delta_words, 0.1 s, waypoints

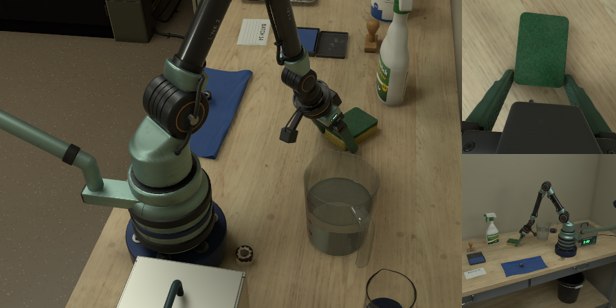R 164 809 892, 37 88 29, 62 0 -78, 73. Camera 825, -5 69 73, 100 7 0

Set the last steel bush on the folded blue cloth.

R right 1 tipnear 1 tipleft 1 close 7
